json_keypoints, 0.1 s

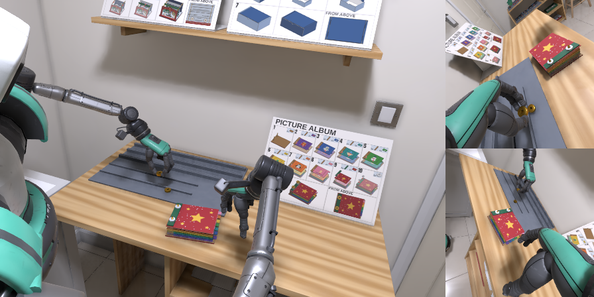R 505 45 168, -1 -2 -100, 6 100 -2, 86, tips 16 -4 124, 24 97 126, 6 97 125, -10 41 66, -21 39 60. L 426 452 89, 2 -2 -100, -82 57 -3, 15, tips 15 -32 124, 24 -63 125, 7 -62 124, -10 -42 56, -22 -42 51. Base. Camera 171 -475 679, 42 78 -45, 89 -44 8
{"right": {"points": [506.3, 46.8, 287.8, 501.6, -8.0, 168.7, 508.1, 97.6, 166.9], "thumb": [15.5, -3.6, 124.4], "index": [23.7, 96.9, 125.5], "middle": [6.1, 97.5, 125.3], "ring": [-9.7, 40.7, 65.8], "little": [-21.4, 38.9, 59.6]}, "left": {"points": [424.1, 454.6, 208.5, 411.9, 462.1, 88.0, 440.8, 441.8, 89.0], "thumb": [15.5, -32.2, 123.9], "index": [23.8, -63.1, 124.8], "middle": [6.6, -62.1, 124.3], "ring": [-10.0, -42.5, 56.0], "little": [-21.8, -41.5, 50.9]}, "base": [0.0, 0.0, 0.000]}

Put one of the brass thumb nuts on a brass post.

{"right": {"points": [506.3, 46.8, 287.8, 501.7, -7.9, 168.7, 508.2, 97.4, 166.9], "thumb": [15.5, -3.5, 124.4], "index": [23.7, 97.1, 125.5], "middle": [6.0, 97.6, 125.3], "ring": [-9.8, 40.8, 65.9], "little": [-20.9, 39.2, 59.7]}, "left": {"points": [434.1, 399.1, 207.6, 428.2, 401.7, 87.4, 444.9, 389.8, 88.1], "thumb": [17.1, -47.1, 119.4], "index": [22.9, -55.5, 123.0], "middle": [6.3, -55.8, 121.9], "ring": [-10.1, -42.7, 55.7], "little": [-21.4, -41.5, 50.9]}, "base": [-0.1, 0.0, 0.000]}
